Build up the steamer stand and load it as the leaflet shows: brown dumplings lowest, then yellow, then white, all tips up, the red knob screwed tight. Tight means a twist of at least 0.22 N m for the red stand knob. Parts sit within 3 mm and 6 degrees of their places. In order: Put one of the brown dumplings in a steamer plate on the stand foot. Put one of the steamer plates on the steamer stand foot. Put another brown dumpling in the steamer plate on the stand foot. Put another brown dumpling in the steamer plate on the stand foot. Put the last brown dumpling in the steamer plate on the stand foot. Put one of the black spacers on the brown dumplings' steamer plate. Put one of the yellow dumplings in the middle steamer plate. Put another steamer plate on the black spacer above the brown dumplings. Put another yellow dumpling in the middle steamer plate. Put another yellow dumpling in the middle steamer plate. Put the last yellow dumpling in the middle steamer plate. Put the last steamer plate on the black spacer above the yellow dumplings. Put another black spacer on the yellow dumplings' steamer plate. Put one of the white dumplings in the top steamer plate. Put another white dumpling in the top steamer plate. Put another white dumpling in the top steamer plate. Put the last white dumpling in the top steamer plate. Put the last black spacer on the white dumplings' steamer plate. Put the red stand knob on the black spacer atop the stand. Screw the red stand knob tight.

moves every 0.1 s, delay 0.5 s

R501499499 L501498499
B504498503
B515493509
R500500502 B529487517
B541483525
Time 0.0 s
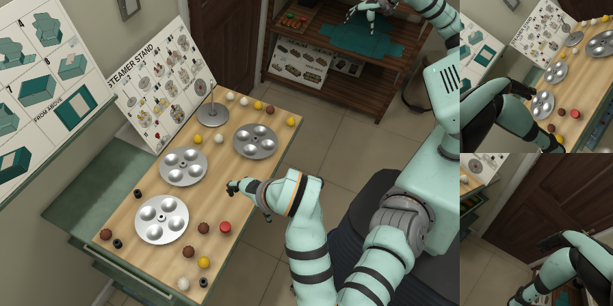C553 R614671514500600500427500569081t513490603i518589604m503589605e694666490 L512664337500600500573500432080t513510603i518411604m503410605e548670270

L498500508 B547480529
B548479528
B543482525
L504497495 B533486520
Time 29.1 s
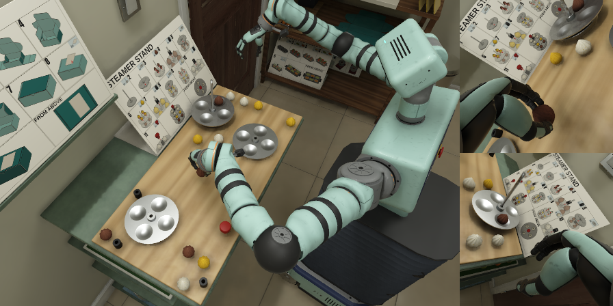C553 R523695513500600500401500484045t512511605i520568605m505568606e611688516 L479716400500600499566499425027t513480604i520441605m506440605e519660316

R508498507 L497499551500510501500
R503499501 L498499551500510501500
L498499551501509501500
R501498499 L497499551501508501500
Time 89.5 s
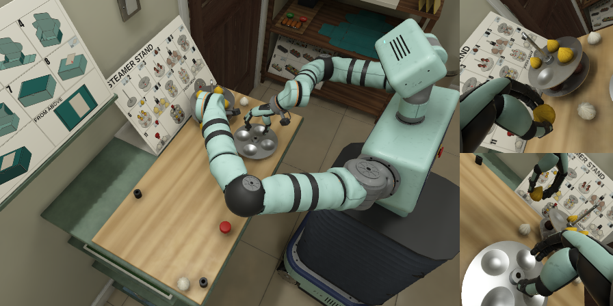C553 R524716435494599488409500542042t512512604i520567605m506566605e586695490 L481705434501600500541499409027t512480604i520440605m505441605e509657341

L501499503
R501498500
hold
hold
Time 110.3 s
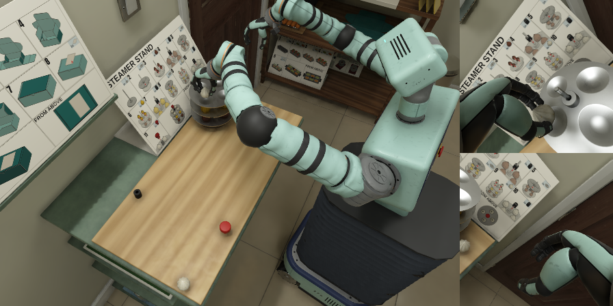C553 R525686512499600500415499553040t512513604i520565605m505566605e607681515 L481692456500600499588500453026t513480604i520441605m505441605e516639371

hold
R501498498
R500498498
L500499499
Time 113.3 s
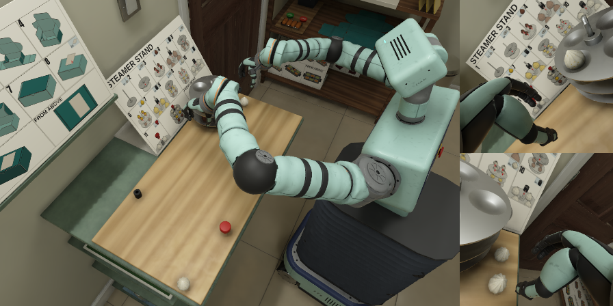C553 R517709485490599494452500588049t512508604i520570605m505570605e595687504 L476698426500600501587501450049t513492605i520430605m505430605e514642344

L499508449500505500500
L498508449500505499500
L498508449499506499500
L499508450499506500500
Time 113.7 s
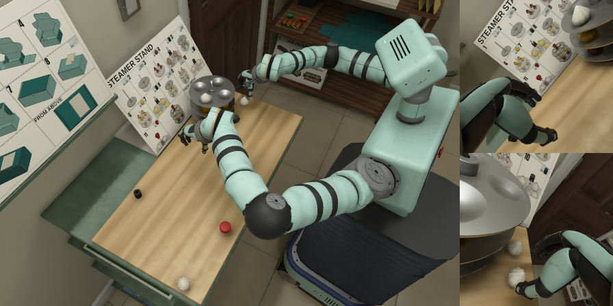C553 R515717481487599495459499591049t512508604i520570605m505570605e593691501 L475703400500600500582500443049t513492605i520430605m505430605e522649318

L499508450500505500500e525510478
L499507450500505500500e523512481
L499507450499506500500e521512484
L499507449499505500500e520509487
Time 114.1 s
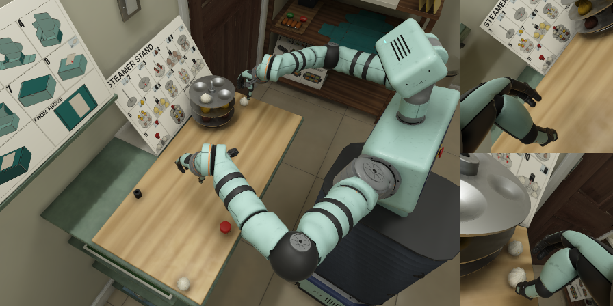C553 R515717481487599495459499591049t512508604i520570605m505570605e593691501 L474707380500600501578500437049t513492605i520430605m505430605e531654305

L499507449499505500500e517510490
L499506450499505500500e513512492
L499505450499504500500
L499504450500503500500
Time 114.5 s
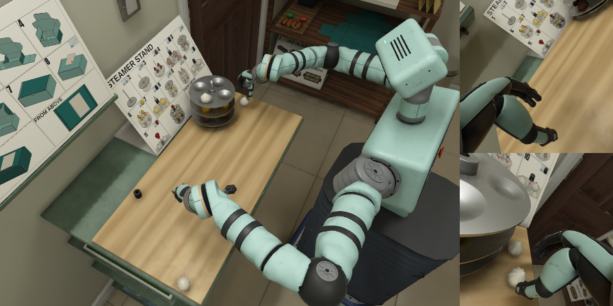C553 R515717481487599495459499591049t512508604i520570605m505570605e593691501 L473711358500600501572501431049t513492605i520430605m505430605e543659294

L499503452500503500500
L499502460499502500500
L499500470
L500499480
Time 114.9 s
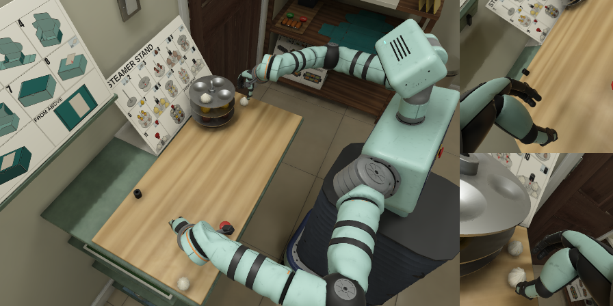C553 R515717481487599495459499591049t512508604i520570605m505570605e593691501 L471714335500600501566501425049t513492605i520430605m505430605e552664288

L501498491
hold
hold
hold
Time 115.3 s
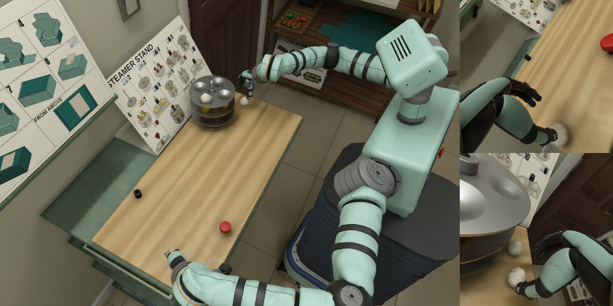C553 R515717481487599495459499591049t512508604i520570605m505570605e593691501 L470717316500600501564501423049t513492605i520430605m505430605e556667287

hold
hold
L502498502
hold
R502499501
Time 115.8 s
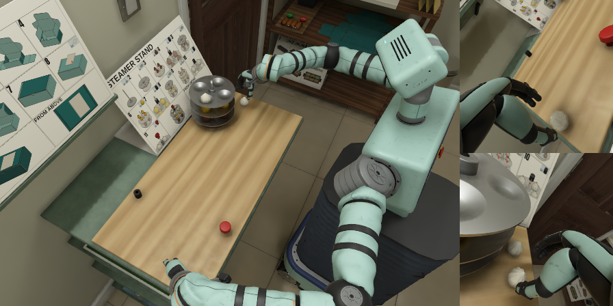C553 R515717481487599495459499591049t512508604i520570605m505570605e593691501 L470717312500600500564500423049t513492605i520430605m505430605e556667287

hold
hold
R502504500 L501504500
R502511500499499500500 L501511500
R502517500 L501517501
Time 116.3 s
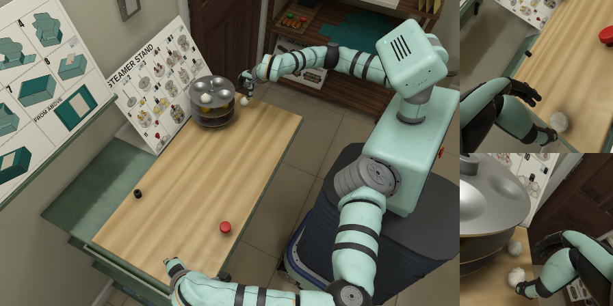C553 R515717481487599495459499591049t512508604i520570605m505570605e593691501 L470717313500600500564500423049t513492605i520430605m505430605e556667287

R502520500t500504500i500497500m500497500 L501519501t500496500i500503500m500503500e496508501
R501517500t500510500i500491500m500492500 L501516500t500490500i500508500m500508500e496507501
R502511500t500513500i500488500m500488500 L502511500t500487500i500512500m500512500
R502504500t500512500i500488500m500488500 L502504501t500488500i500512500m500512500
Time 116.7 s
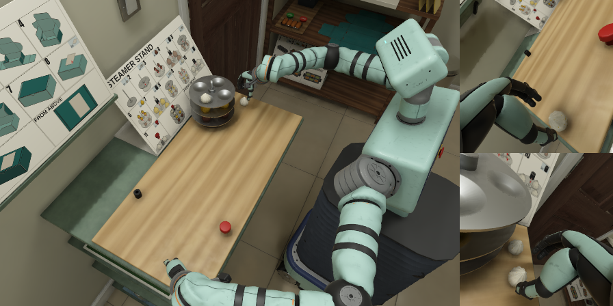C553 R515719481487599495459500591049t512508604i520570605m505570605e593691501 L470719313500600500564500423049t513492605i520430605m505430605e556667287

Rt500502500i500499500m500499500 Lt500497500i500502500m500501500
Rt501505499i499499500m500499499 L502498500t500494498i499502499m500501499
Rt501509498i499498499m500497498 Lt501489497i499503498m500503498
Ri499496499 Lt501490498i499505499
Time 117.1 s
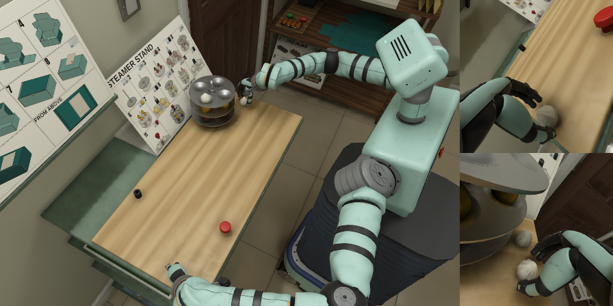C553 R515727481488599494458500591035t512516604i520563605m505564605e595697500 L470727313500600500564500423035t513484605i520437605m505437605e555670287

R502498501t501509498i500494499m500494499 L501497502t501491498i499507499m500506499
R503490501 L502490506
R503479501t500509498 L503482513
R503468500500501500500i499495499 L504476524
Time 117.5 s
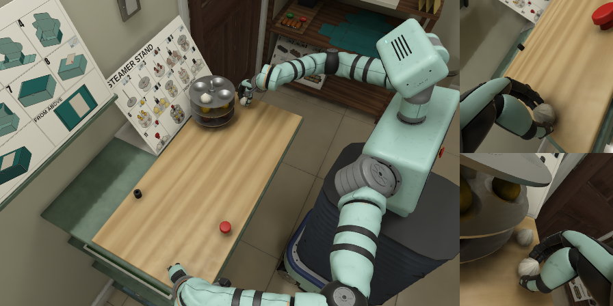C553 R515728481488599494458500591029t513519604i520560605m505561605e595697500 L470728313500600500564500423028t512481604i520439605m505439605e555670287

R502460498500502500500t500510498 L505472534
R499456495500503500500 L505471540
R495454491500504500500 L506471543
R489456485500504500500 L506472545e489492506
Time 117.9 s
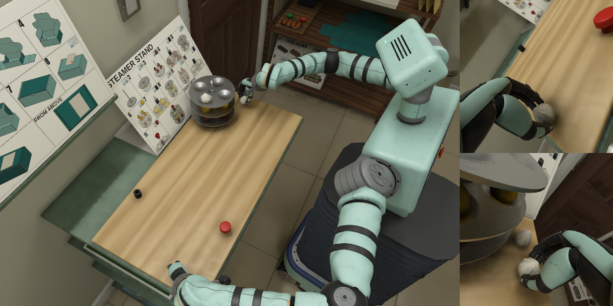C553 R516725482488599494458500591027t513520604i520559605m505560605e595696501 L470725314500600500564500423027t513480604i520440605m505441605e555669287

R484460480500504500500e480461475 L506474546e485493508
R479466476500504500500 L506475547e482491510
R475472473500504501500 L506474547e479491512
R475483473500503501500 L506475547
